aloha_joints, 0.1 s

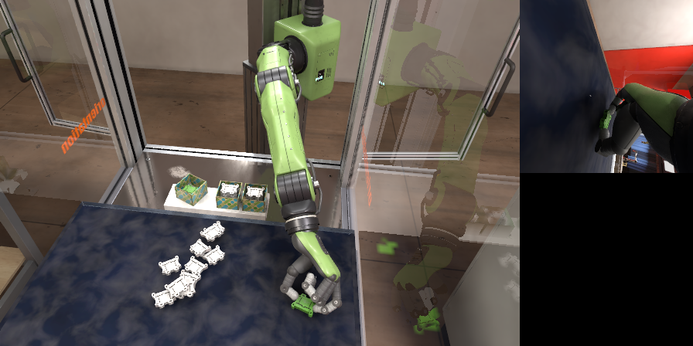R joints -65 143 41 12 98, 710 -615 101, 27 -72 -64, 94 35 -1, 19, tips 17 23 107, 17 69 108, 6 44 65, -10 41 58. Torso joints 523. Camera 947 -898 758, -59 45 -67, 60 80 0
[-1.126, 2.487, 0.711, 0.210, 1.718, 0.19, 0.017, 0.023, 0.107, 0.017, 0.069, 0.108, 0.006, 0.044, 0.065, -0.010, 0.041, 0.058, 0.523]

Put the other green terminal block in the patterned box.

[-1.130, 2.487, 0.710, 0.208, 1.719, 0.17, 0.016, 0.024, 0.106, 0.017, 0.065, 0.106, 0.006, 0.045, 0.066, -0.010, 0.042, 0.058, 0.529]
